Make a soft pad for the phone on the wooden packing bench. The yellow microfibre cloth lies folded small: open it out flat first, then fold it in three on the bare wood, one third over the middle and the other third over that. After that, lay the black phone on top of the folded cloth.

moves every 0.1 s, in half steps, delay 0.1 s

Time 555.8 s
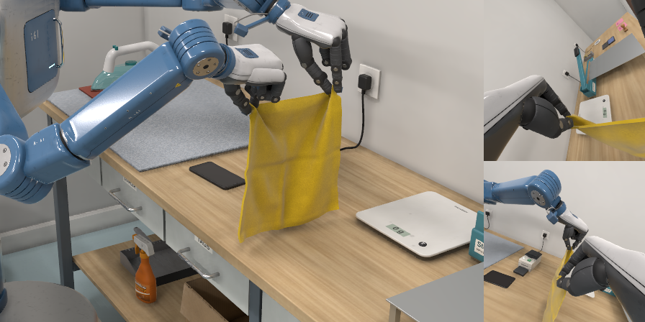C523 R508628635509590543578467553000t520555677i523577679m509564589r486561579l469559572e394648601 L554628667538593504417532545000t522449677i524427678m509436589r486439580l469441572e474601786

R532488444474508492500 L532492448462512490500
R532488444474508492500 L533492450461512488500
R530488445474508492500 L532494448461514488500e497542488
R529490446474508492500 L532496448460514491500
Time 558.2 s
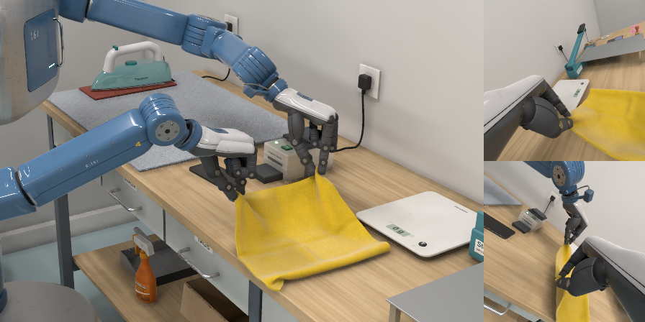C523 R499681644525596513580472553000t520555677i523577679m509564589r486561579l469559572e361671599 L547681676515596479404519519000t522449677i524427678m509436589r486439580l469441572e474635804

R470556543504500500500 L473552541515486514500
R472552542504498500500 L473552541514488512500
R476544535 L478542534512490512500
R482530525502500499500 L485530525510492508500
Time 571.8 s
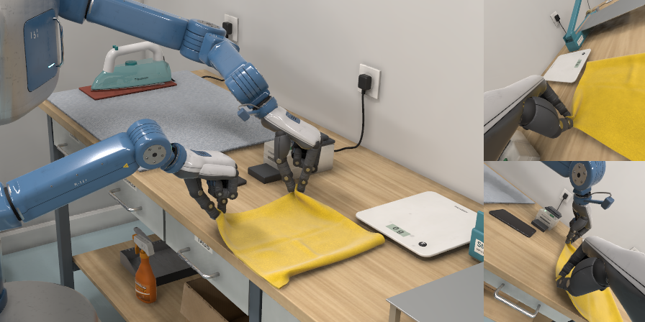C523 R488700660519597513581477554000t520555677i523577679m509564589r486561579l469559572e354678603 L536699692503600495402504518000t522449677i524427678m509436589r486439580l469441572e473640812

R479518540489500516500 L478516538506522503500
R480514537489500516500 L478514534505520504500
R484512535489500516500 L481512530503518505500
R488506528489500513500 L484510524502516503500
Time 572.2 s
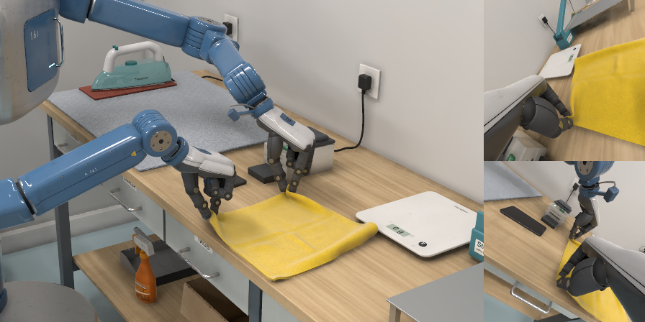C523 R484704667508600505583490555000t520555677i523577679m509564589r486561579l469559572e359679605 L532703699501600499405502532000t522449677i524427678m509436589r486439580l469441572e473640820

R492506521493500511500t505533487 L488506519502512503500i506532485
R493500511t504522491i504480491m500500503r500499502l501499502 L493502511501506502500t502477491i504520491m500501503r500501502l501501502
Rt502502497i500500498m500499506r500498505l501497508 Lt500496497i499496499m500503510r500501505l501503508
Rt502488499i499512499m500496511r500497511l500498508 Lt499509500i497487499m500500511r500504510l500501508
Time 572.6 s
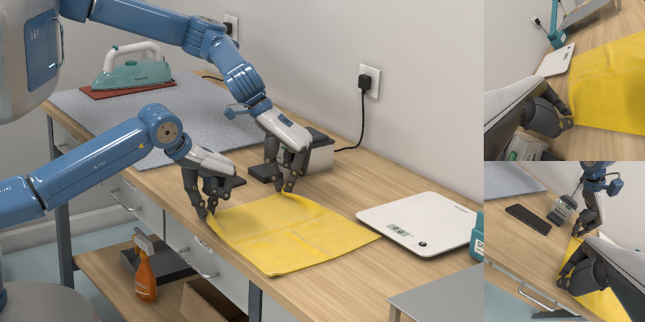C523 R483705670503600502584496555000t520555677i523578679m509564591r486560581l469558573e363679606 L531704701500600500407500537000t524448677i527426679m509437591r486440581l469442573e473641823

R499498503t502485500i498515499m500498511r500498507l501498509 Lt498512500i495482499m500501511r500502510l501502509
Rt501485501i498515500l501499506 Lt499513501i497483500m500500503r500501507
Rt500495500i499506500m499500503r500500503 Lt499505500i498492500m500500503r500500503l501501503
Rm499500503 L499496503t500500501i499500500m500500502r500500502
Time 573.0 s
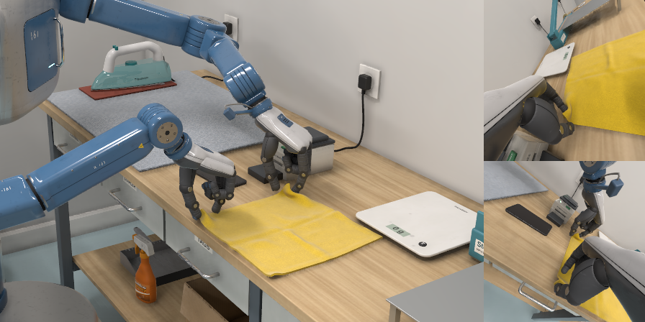C523 R483705670503600502584496555017t522539677i522593678m509562603r486557590l470555584e363679606 L531704701500600500407500537017t521460676i521406678m509438603r486443592l470444584e473641824

Rt500502500i500499500r500500503 Lt500499500i500502500
Lt500499500
hold
Ri500499500
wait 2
R489498497t499495500i499504500 L499494503t500504500i500496500
R478498490 L500488504t500505500
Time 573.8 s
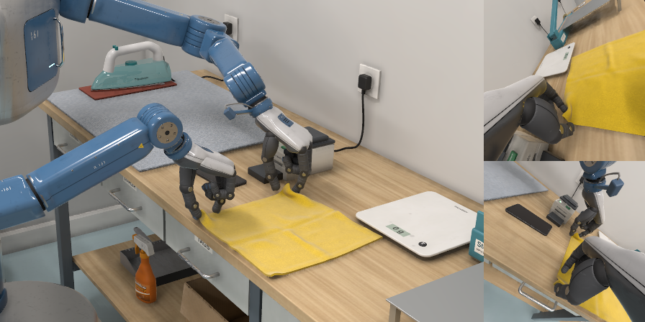C523 R483705670503600502584496555015t522541676i522593678m509561606r486557593l470556585e363679606 L531704701500600500407500537016t521460677i521407678m509438605r486443594l470444584e473640824

R465498479t500496500 L502480503
R458492472 L502474503500502500500
R467468459500510500500 L497458495500510500500
R484440449501522502500 L488442488500518500500e509466499
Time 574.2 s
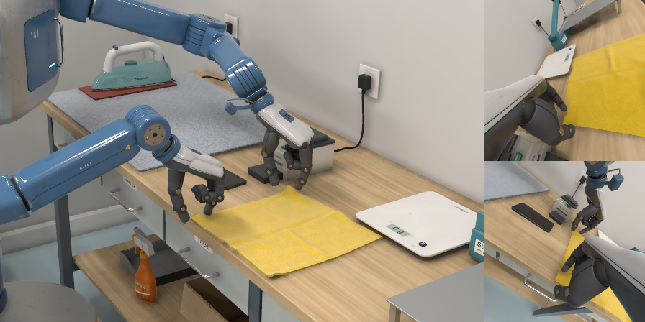C523 R476704665504600502584496554022t521536677i521597678m509562606r486557593l470556585e356676602 L531700702500600500407500538023t521464677i522404678m509438605r486443594l470444584e474639824

R509434441499536503500 L476442479500524500500e509468495
R528446437499546503500 L467458475500524500500
R543468435498556501500 L458478469500522500500
R553482432497560502500 L455486466500522500500
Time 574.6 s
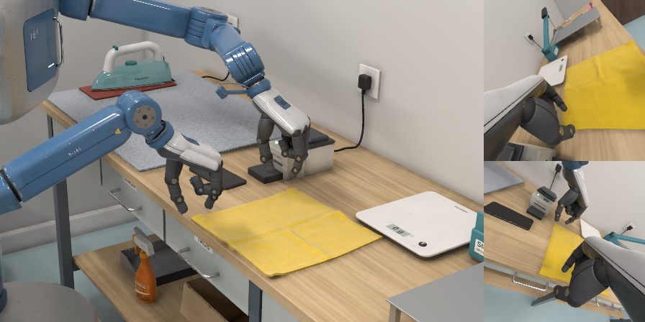C523 R478693652503600502595496530022t521536677i521597678m509562606r486557593l470556585e354672598 L526691697501600500414500552023t521465677i522404678m509438605r486443594l470444584e475634824

R555492433496560500500 L451494464498520501500
R558492433496560500500i500501500 L449496465498520501500
R556494434494562501500 L449498465498520501500
R555494435493562500500 L448496463500520500500e501498474
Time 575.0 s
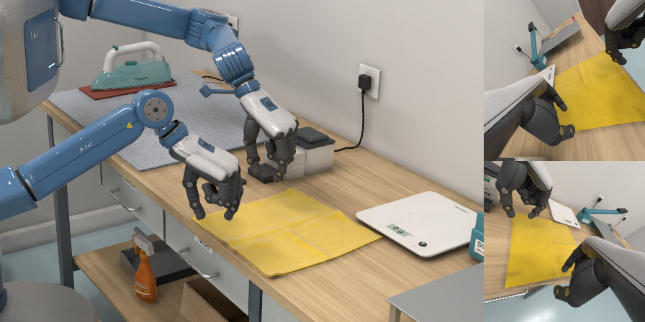C523 R490691638502600501599498489022t521536676i522597678m509562606r486557593l470556585e361673601 L517690689501600500423501564023t521465677i522404678m509438605r486443594l470444584e475634821

R555498440494558497500 L437502456501520502500e500500465
R554502442494556497500 L424504445500520500500e498506457
R554506445494554497500 L411510436498520501500e496514449
R552508446495554496500 L410512434498518501500
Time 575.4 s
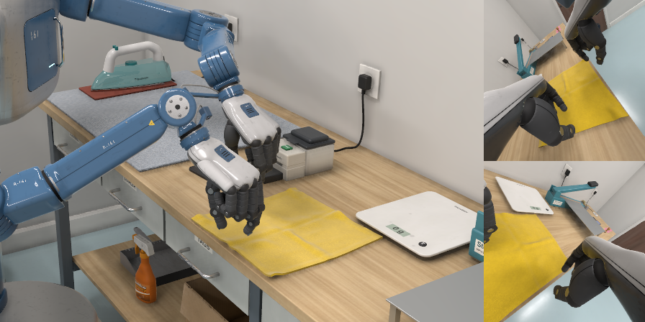C523 R501692625502600499587497450023t521536676i522597678m509562606r486557593l470556585e372676607 L504691679501600500433500574023t521465677i522404678m509438605r486443594l470444584e475634816

R551510449495554496500 L408514434498518501500
R552510451495552496500 L411512436500516500500
R544506460494542497500 L426510449500514500500
R532504472495532499500 L445508462498510501500
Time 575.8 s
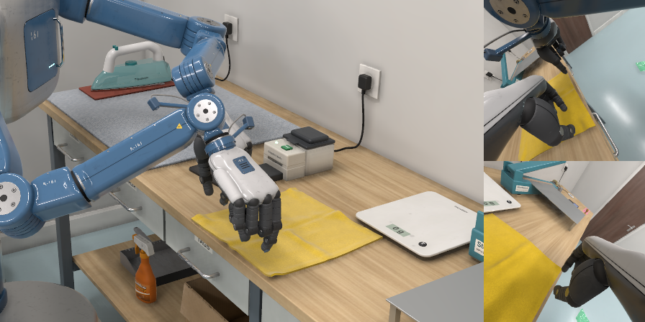C523 R511695614503600497564496423023t521536676i522597678m509562606r486557593l470556585e385677615 L486694665501600500442500581023t521465677i522404678m509438605r486443594l470444584e474637805

R515500486495518499500 L469504483498506501500
L488500495
Le501496497
hold
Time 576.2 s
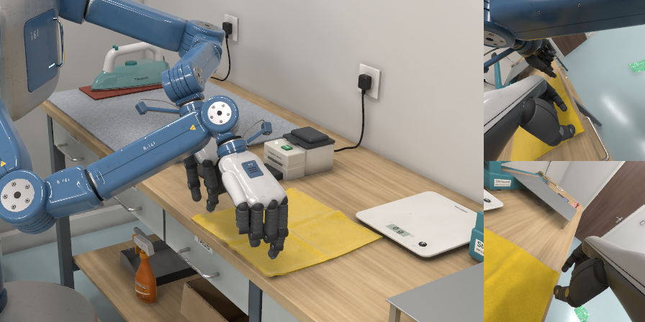C523 R514695611503600495555494417023t521536676i522597678m509562606r486557593l470556585e391677619 L481695662500600500445500584023t521465677i522404678m509438605r486443594l470444584e473638800

hold
hold
hold
R505512501503500501500 L496512500
R510528501505500501500 L495528499497500499500
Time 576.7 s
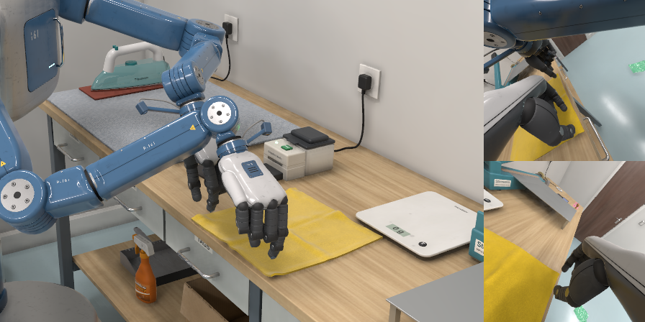C523 R514695611503600495555494417023t521536676i522597678m509562606r486557593l470556585e391677619 L481695662500600500445500584023t521465677i522404678m509438605r486443594l470444584e473638800

R512538500505500504500 L495542496
R507536500 L499538498
R504526502 L497528499499500498500
R498518504 L497518502
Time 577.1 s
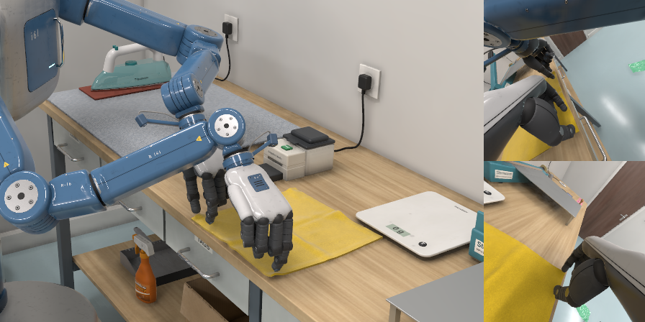C523 R516703610501600498555498417023t521536676i522597678m509562606r486557593l470556585e392678621 L480703661500600499445501584023t521465677i522404678m509438605r486443594l470444584e471643800

R498506504501500497500 L497508502
hold
hold
hold
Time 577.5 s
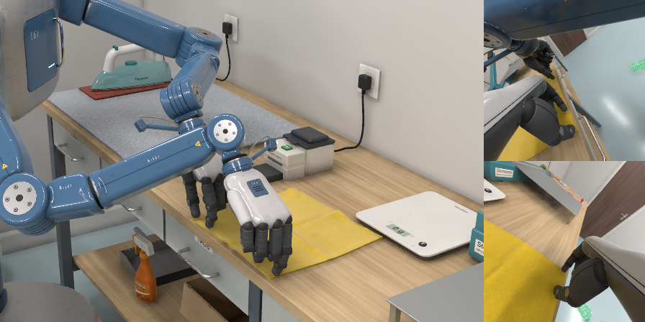C523 R516705611502600498555497417022t521536676i522597678m509562606r486557593l470556585e391679621 L480705660501600499445501584023t521465677i522404678m509438605r486443594l470444584e471644800

hold
L499498503
R498496501
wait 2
R499498503 L499498503
R499500503 L499500503
R499502503 L499504503
R497504502 L498504501
L498504501
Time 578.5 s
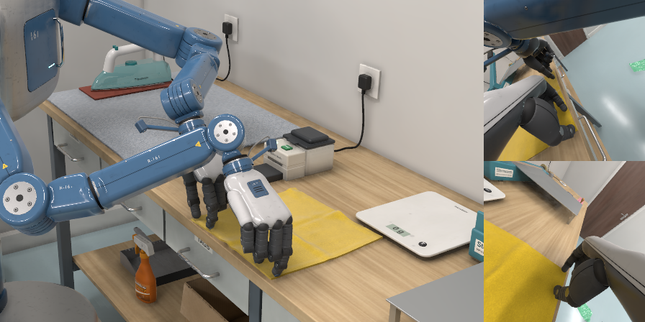C523 R517706610502600498555497417022t521536676i522597678m509562606r486557593l470556585e391679621 L480706661501600499445501584023t521464677i522404678m509438605r486443594l470444584e471645800

L498506501
Rt500503500i500498500 Lt501495500i500502500
R498504504t500504500i500496500 L500504500t501493500i500504500
R497504506 L503504498
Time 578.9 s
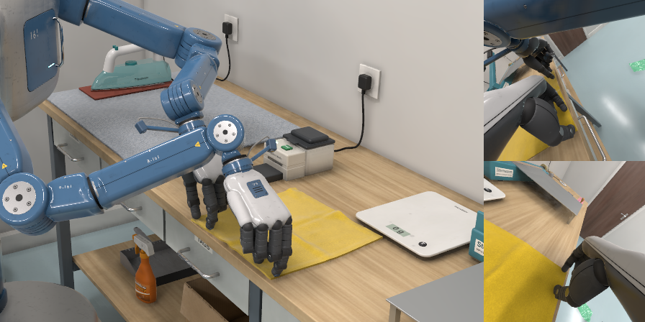C523 R516706611502600498555497417021t522537676i522597678m509562606r486557593l470556585e391679621 L480706660501600499445501584022t521465677i522404678m509438605r486443594l470444584e470645799

R495504508t500504500i499496500 L502504496t500494500i500504500
R495504508t500504500i499496500 L502504496t500495500i500504500
R495504508i500495500 L502504496t500495499i500504500
R495504508t500503500i500495500 L505504497t500494499i500504500
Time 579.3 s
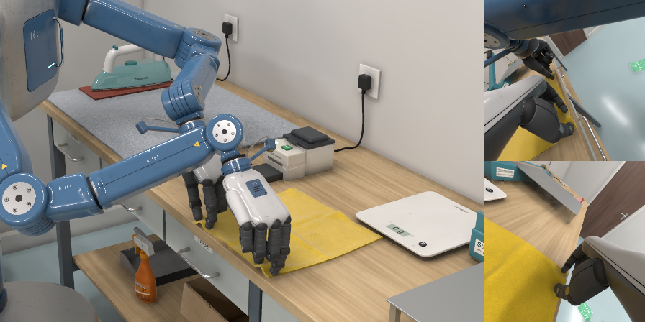C523 R516706612502600498555497417015t521541676i521593678m509561606r486557593l470556585e390680622 L481706659501600499445501584014t521459677i522409678m509438605r486443594l470444584e470645798

R493504509t500503500i500495500 L503502498i500504500
R493502509i500494500 L502502496t500496500i500504500
R493504509t500502501i500494500 L502502496t500497500i500504500
R495504508t500502501i501494500 L502504496t500496500i500504500
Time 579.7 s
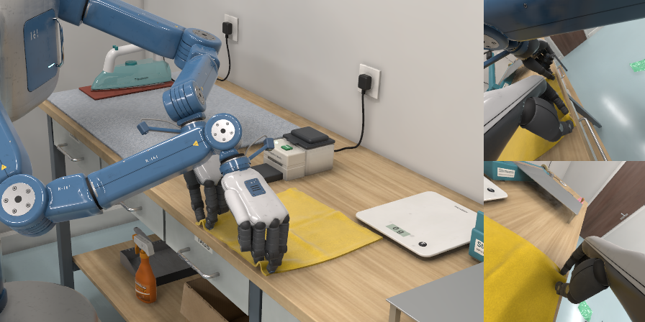C523 R515706613502600498555497417007t521546676i522587678m509561606r486557593l470556585e390680622 L482706658501600499445501584006t521453676i522415678m509438605r486443594l470444584e470645797

R493502509t500503501i501493500 L501504497t500496500i500504500
R493504509t500504500i501493499 L502502496t500495500i500504500
R495504508t500504500i501493499 L502504496t500495500i500504500
R495502508t500504500i501493499 Lt500495500i500504501
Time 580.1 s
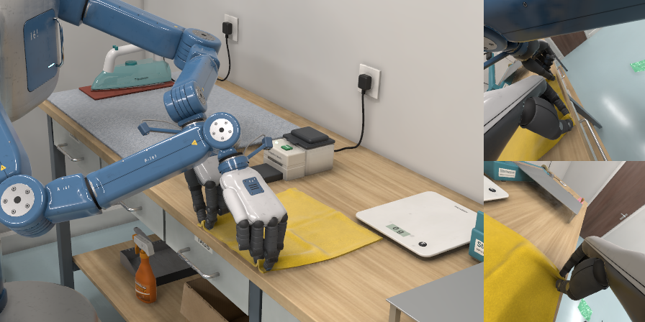C523 R514706614502600498555497417000t522551676i523581679m508561606r486557593l470556585e390681622 L483706657501600499445501584000t521450677i523420678m509438605r486443594l470444584e470645796

Ri500498499 L500502500t501499500i501504501
R498504504t499504500 Li501506499
Rt499505500 Lt501495499i501504499
Rt500501499i501496499 Lt502484495i502513495m500500498r500500498l500500499
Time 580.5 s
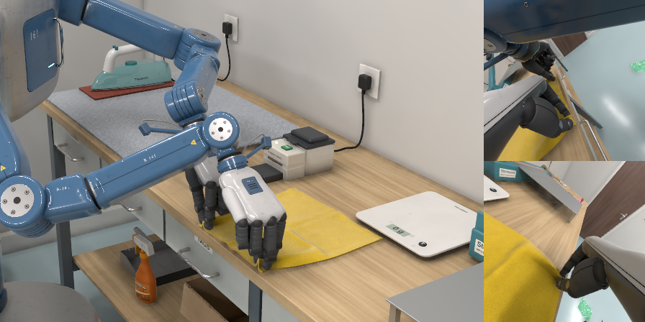C523 R514706614502600498555497417000t522554677i523581679m508562606r486557593l470556585e389681622 L483706657501600499445501584000t521451678i523425679m509438605r486443594l470444584e470644796

Rt501512496i503485496m500500497r500500498l500500498 Lt503473491i504524490m500501495r500500496l501500496
Rt502523491i505474490m501499495r500500496l501500496 Lt504466487i506532486r500500496
Rt503530488i506469486r500500496 Li506531486m500500495r500500496l501499496
Rm500500495r500500496l501501496 Lm500500495r500500496l501499496
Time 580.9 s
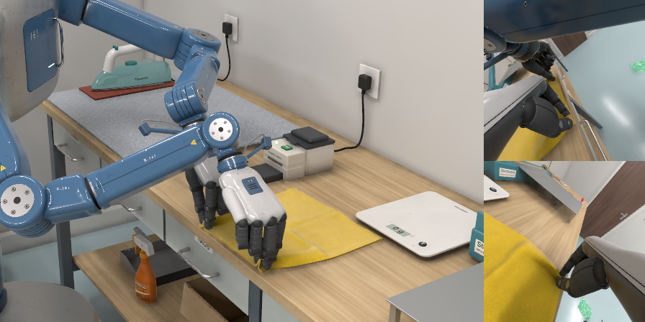C523 R514706614502600498555497417000t523555677i524578679m509561603r486557591l470556583e389681622 L483706657501600499445501584000t521448677i523426679m509439601r486443590l470444581e470645796

Ri505470487m500500495r500500496l501501496 Lm500500496r500499496
Rm500500495r500501496 Lm500500496r500499496l500499497
Rm500500496r500501496l500501497 Lm500500496r500499496l500499497
Rm500500496r499501496l500501497 Lm500500496r500499496l500499497
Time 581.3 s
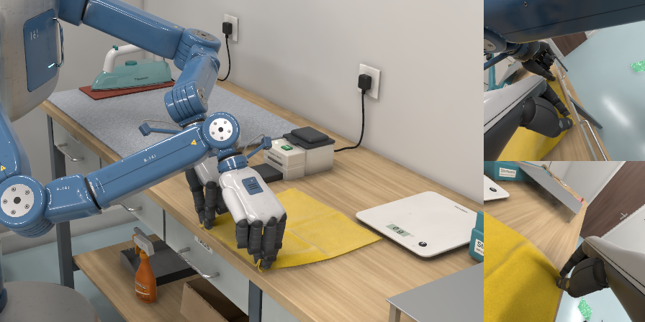C523 R514706614502600498555497417000t522555677i523578678m509561597r487557586l470557578e389681622 L483706657501600499445501584000t521448677i523426678m509438595r486442585l470443577e470645796

Rt502530488m500500496r499501496l500501497 Lm500499496l500499497
Rm500501496l500501497 Lr499498498
Rr500502498 Lm500498498r499498498l500499499
Rm500502498l500501498 Ll500499499
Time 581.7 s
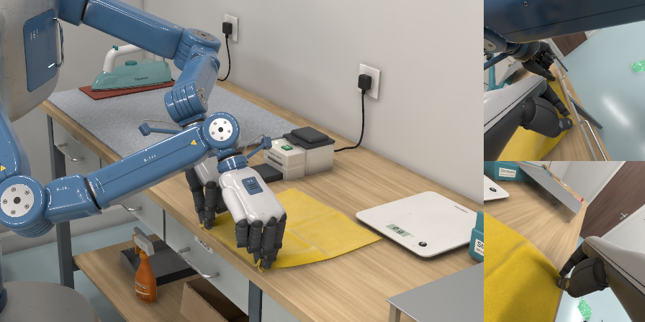C523 R514706614502600498555497417000t523555677i524578678m509562591r486558581l469558574e389681622 L483706657501600499445501584000t520448677i523426678m509437590r486441581l469441573e470645796

Rr499502499 Lr500498499
Rm500501499r499502499
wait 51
R493500500 L497500502
R488494495 L496494500
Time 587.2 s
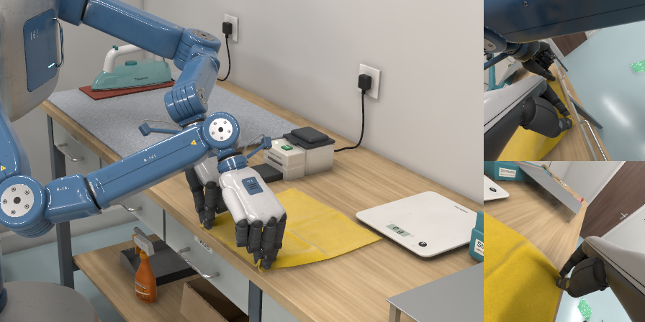C523 R514706614502600498555497417000t523555677i524578678m509564589r485561579l469559572e389681622 L483706657501600499445501584000t519448677i523426678m509436589r486439580l469440572e470645796

R486482492499500503500 L496482500498500501500
R490468494498500504500 L499466505497500502500
R509450504495500508500 L513450518494500506500
R532442518493500509500 L530442531492500510500
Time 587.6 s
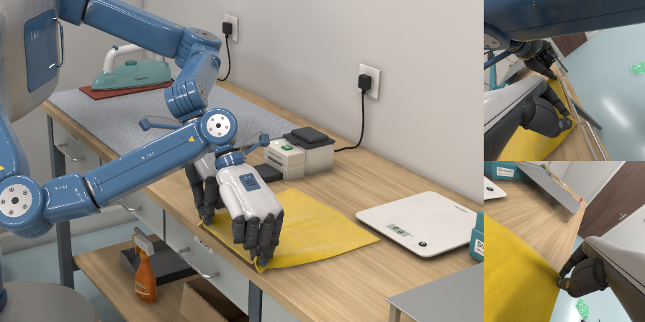C523 R512702612500600497555497417000t523555677i524578678m509564589r485561579l469559572e389680620 L483702657500600498445502583000t519448677i523426678m509436589r486439580l469440572e470644796

R556440536490500515500 L550442542490500515500
R568448548488500519500 L567450551490500518500e511484554
R579464556484500521500 L577468557487500521500e507496556
R582486556484500521500 L580490557485500523500e500512556
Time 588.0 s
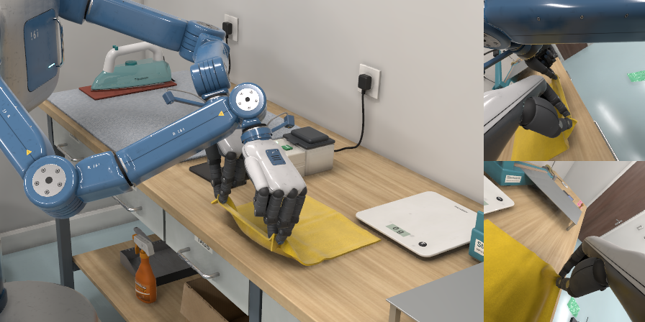C523 R523692619489599491555498417000t523555677i524577678m509564589r485561579l469559572e405671627 L493691664490599491445502583000t519448677i523426678m509436589r486439580l469440572e473640806

R575512553484500521500 L576516555485500523500
R566528545485500518500 L568532548487500521500
R546540535487498510500 L550542538490500515500
R533538525492498502500 L532542527493500509500
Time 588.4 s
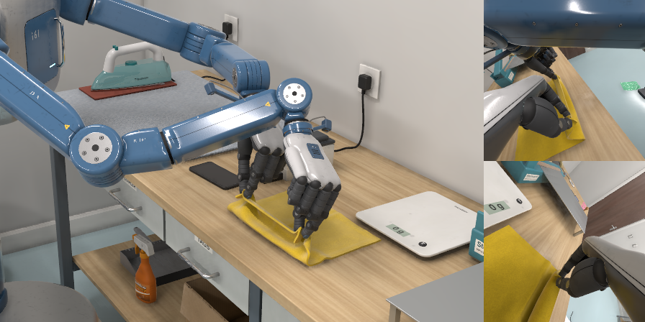C523 R537695628474595482555500416000t523555677i524577678m509564589r485561579l469559572e425660642 L507695674475595482445501583000t519448677i523426678m509436589r486439580l469440572e472644816

R518532515496498500500 L520534518496500505500
R511524510 L512526512
R504512507 L505514509
R502504503
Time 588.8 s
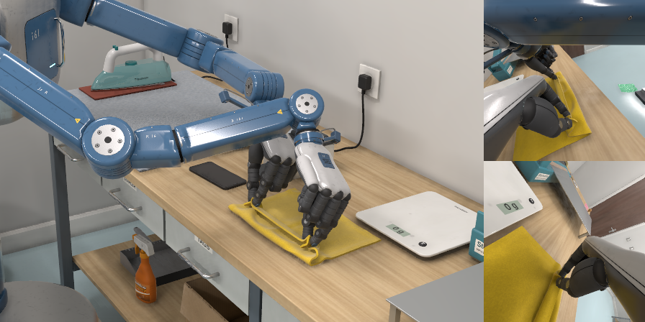C523 R541701631472594480556499417000t523555677i524577678m509564589r485561579l469559572e429658650 L512701677472594480445502584000t519448677i523426678m509436589r486439580l469440572e471649818

hold
R498498501499500498500
hold
hold
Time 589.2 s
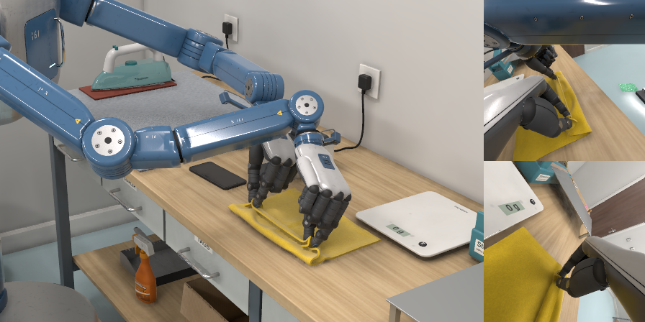C523 R542702632473594479556498417000t523555677i524577678m509564589r485561579l469559572e429659650 L512702677473594480445502583000t519448677i523426678m509436589r486439580l469440572e470649818

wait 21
Rt502527489i505473488m500500501r500500501l500500501 Lt505470489i505527488m500500501r500500501l501501501
Rt500514495i502486494m500500503r500497504l501500504 Lt503483494i502511495m500500503r500502506l502503503
Rt499498499i500502499m500500508r500499507l501497509 Lt502499499i499495499m500501508r500504512l501503506
Rt499493500i499507500m500499509r500498508l501497509 Lt502504500i499490500m500500511r500502507l501502510
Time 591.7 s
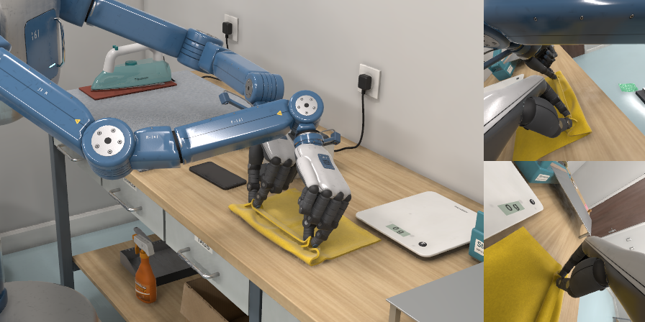C523 R542702631473594479556498417000t522555676i523578678m509564592r486559583l469559575e429659650 L512702677473594480445502583000t519447677i523424679m509436591r486441584l470443575e470649818

Rt499492500i499507500l501498506 Lt502506500i499491499m500502511l500501508
Rt499494500i499506500m500500503r500500503l501499504 Lt501505500i499493500m500501507r500500503
R497496502t500498500i500502500m499500503r500500503 Lt500502500i499498500m500501504l500500502
Rm499500503r500500503
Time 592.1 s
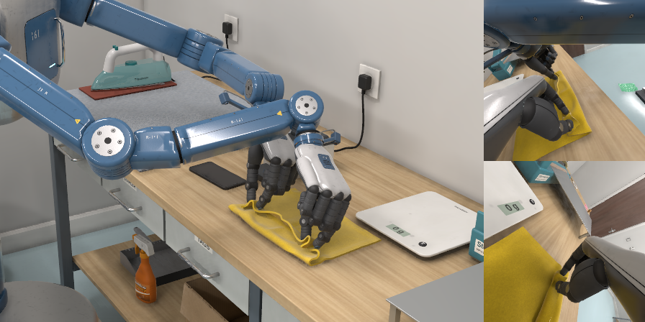C523 R542702631473594479556498417007t521547676i522586678m509563601r486558591l470555584e429659650 L512702677472594480445502583006t521453676i522414678m509438605r486442592l470444584e470649818

Rt500501500m500499505r500499503 Lt500496499i500502499
Rt500505499i500496499m500499502r500499501l500500499 Lt501492498i501505498m500500496r500500497l501500497
Rt501508498i501492498m500499496r500500496l501500496 Lr500500496
Rt501507498l501501496 Lt501493499i501505499m500500495r500500496l501499496
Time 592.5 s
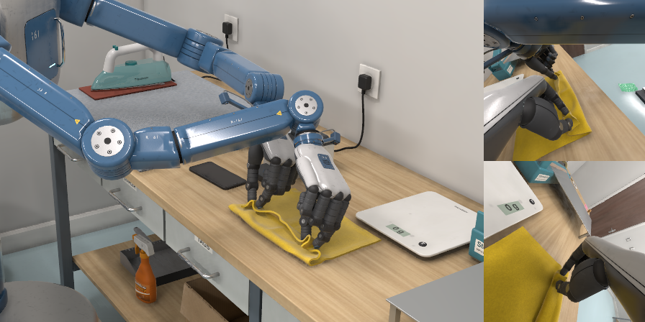C523 R542702631473594479556498417002t521550676i523583677m509562604r486557593l470555584e429659650 L512702677472594480445502583000t522447675i523418676m509438603r486442591l470444583e470649818

Rm500500495r500500496l501501496 Lt500494499i500505499m500500495r500500496l501499496
Rt500502500i500499500m500500496r500501496l501501496 Li500504499r500499496
Rt499500500i500501500m500500496r500501496 Lt499497499i500502499m500500496r499499496l500499497
Rm500500496r500501496l500501497 Lt500499500i500501500m500500496r499499496l500499497
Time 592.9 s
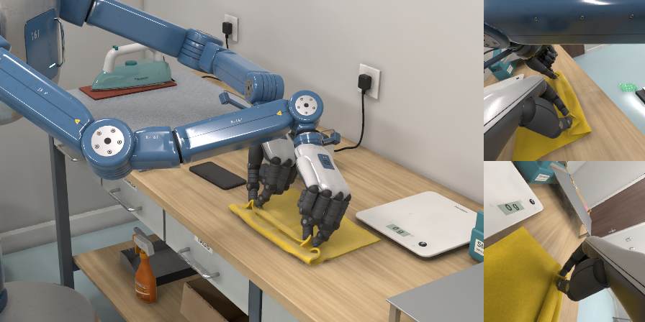C523 R542702631473594479556498417000t522553675i523580677m509562597r486558586l470557578e429659650 L512702677472594480445502583000t522444675i523420676m509438598r486442585l470443578e470649818

R501498497502500499500t499498501i499502501r500500499l500501499 L496498505t500501500i500499501r500500498l500500498
R506498487504500495500t500493501i499507501m500500503r500499503l501500502 L490500515t499508501i499493501m500500503r500501503l501501502
R513500474506500490500t500487501i499513501m500499508r500500505l501497504 L481502527t499516501i498486501m499501508r500500506l501502506
R517500462510500485500t500486501i499514501m500500506r500499505l501497505 L473502541t500517501i499485501m499500506r500501505l500501504
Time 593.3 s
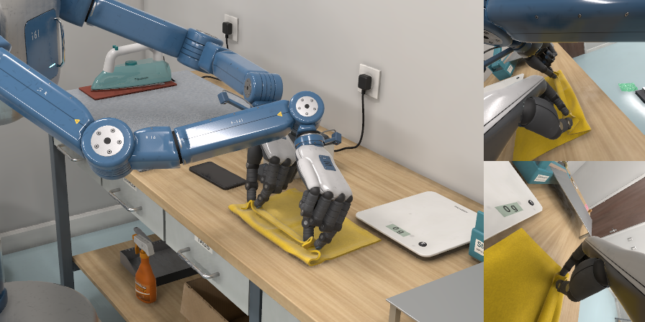C523 R543702630475595481556498417005t522548676i522585678m509562597r486557586l470557578e429659649 L511702679473594480445502583002t521450676i522415677m509438597r486443585l470443578e470649819

R520496456512500481500i499509500m500500503l500498504 L467496547m500500503r500500503l500501502e494504550
R521480453514500476500t500496500i499504500m500500503r500500503 L469482546t500505500m500500503r500500503l500500503e498494548
R519462466516500472500r500500503l500500502 L480464537500500500500m500500503r500500503
R519446489518500471500m500500503l500501502e485498471 L500446528502500496500m500500503r500500503l501500503
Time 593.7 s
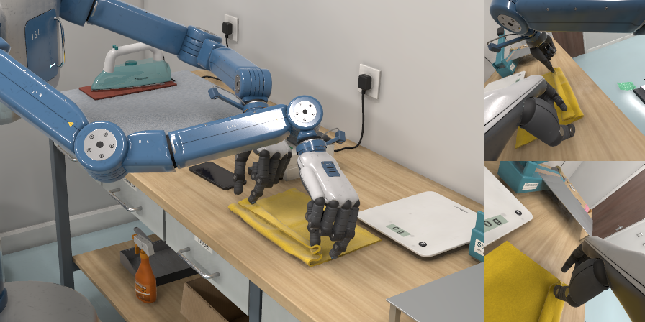C523 R548700621487599489556498417022t521536677i522597678m509562604r486557591l470554583e427659645 L505701687473594480445502583022t522464676i522403678m509438604r486443591l469444583e469650830

R525448518516500472500r499500502 L526446524508500490500r500500503
R539468551514500476500 L554464524517500481500
R551490575514500480500 L573486525520500474500
R557500585512500481500 L581498524520502472500
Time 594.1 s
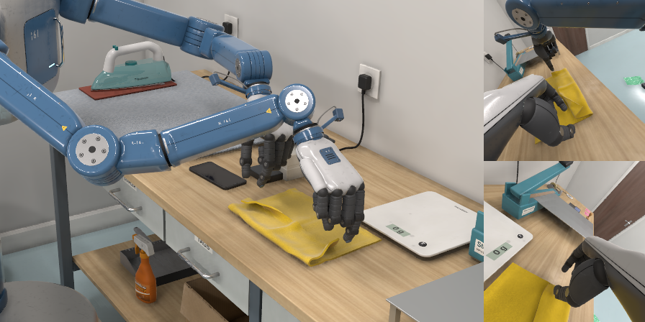C523 R556693627505600500555498417022t521536677i521597678m509562606r486557594l470555585e425660641 L512693692483598486444502583023t521464676i522402678m509438605r486443594l470445585e471643833

R556500583512500481500 L582498526521500469500
R554498584511500480500 L581498524520500467500e513464474
R549496576509500481500 L573496522518500468500
R538496561507502484500 L558498519515500475500
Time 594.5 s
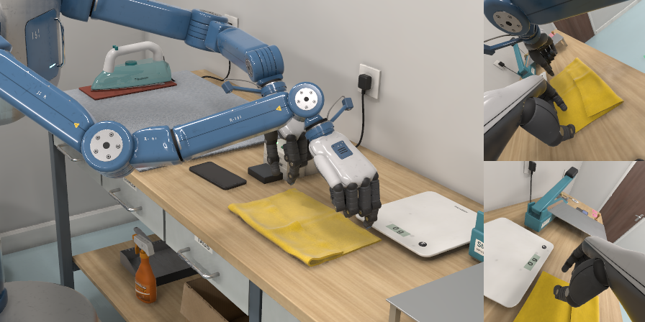C523 R568693644517598509555498416022t521536677i521597678m509562606r486557594l470555585e429660651 L531694698503600500445501584023t521464676i522402678m509438605r486443594l470445585e474636829

R523498540506502490500 L538498513510500482500
R510498522503500494500
hold
hold
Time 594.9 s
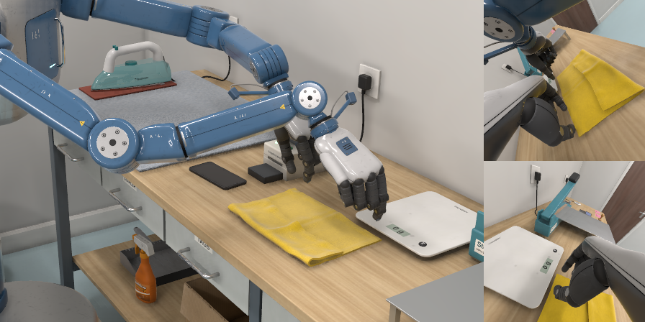C523 R574693651523597512554498416022t521536677i521597678m509562606r486557594l470555585e432660657 L538693700512599506445502584023t521464676i522402678m509438605r486443594l470445585e475633826

hold
hold
L499498503
R497502499 L499504503
R499514498 L499514503
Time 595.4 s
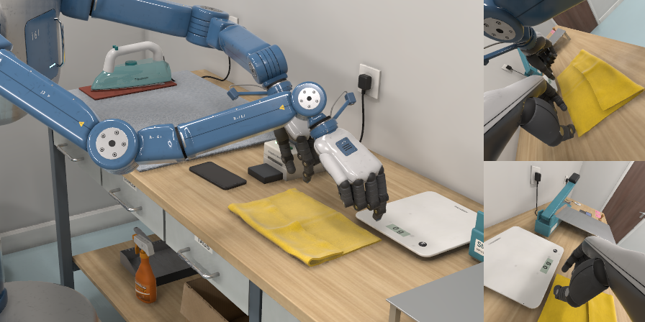C523 R574693651523596512555498416022t521536677i521597678m509562606r486557594l470555585e431661657 L538693700513599506445502584023t521464676i522402678m509438605r486443594l470445585e475633827

R501528497 L499530503
R503542498 L502544503
R502546499 L502548503
R500538500 L501538502
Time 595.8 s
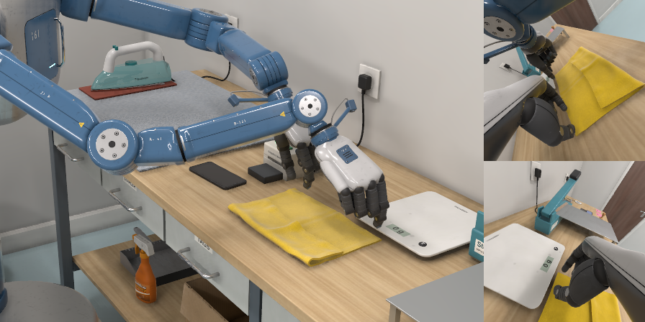C523 R574699650523597512555498416022t521536677i521597678m509562606r486557594l470555585e431662658 L539699700513599506445502584023t521464676i522402678m509438605r486443594l470445585e474636826

R497524502 L499524503
R497512502e505492504 L497514502
R497508502 L497508502
hold
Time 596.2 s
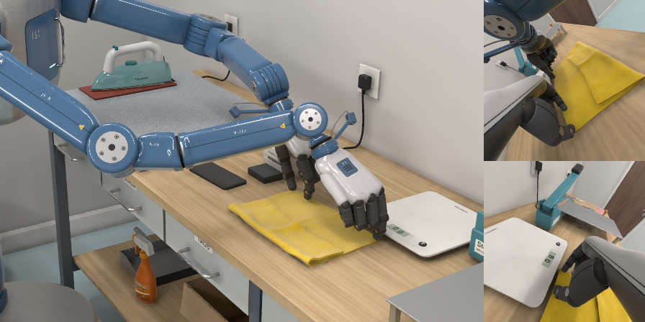C523 R574706650523597512555498416022t521536676i521597678m509562606r486557594l470555585e430663658 L539706701513599506445502584023t521464676i522402678m509438605r486443594l470445585e473639826

Li499501500
R497500499
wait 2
R498502501t499500500 L498502501
hold
L498504501i500501500
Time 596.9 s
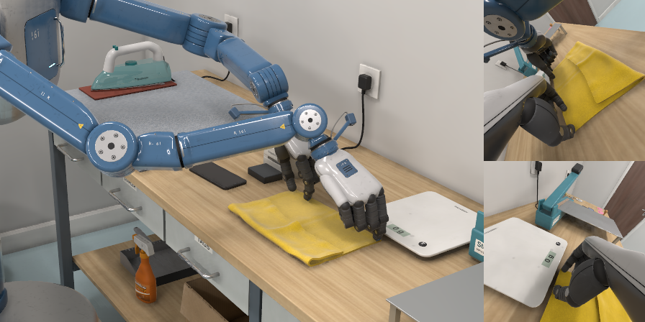C523 R575706650523596512555498416022t522536676i521597678m509562606r486557594l470555585e430663658 L539706701513599506445502584023t521464676i521403678m509438605r486443594l470445585e473640826

R498504501i500499499 Lt501500501
hold
Rt500501500i500498500 Lt501499500i500503499
R495504503t500505500i500497500 L500504500t500496500i500506500
R494504506 L501504497t500494500i500505500
R494504506i500496500 L502504496i500505500
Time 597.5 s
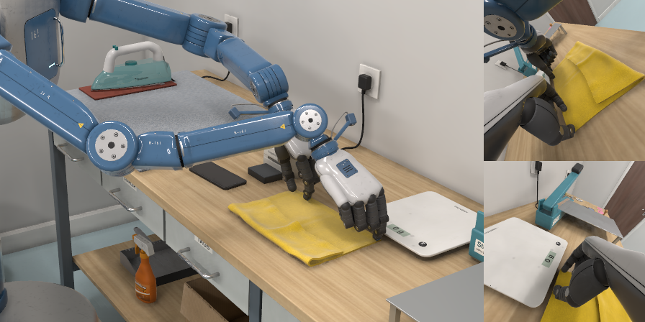C523 R574706650523596513555498416021t522537677i522596678m509562606r486557594l470555585e430663658 L539706700513599506445502584021t521464677i521405678m509438605r486443594l470445585e473640825

R496504505t500504500 L502506496t501494500i501506500
R494504506t500504500i500496500 L502504496t501494500i501506500
R495506508t500504500i500496500 L502504496t501494500i501506500
R494504506t500504500i500496500 L501504497t501494499i501507499
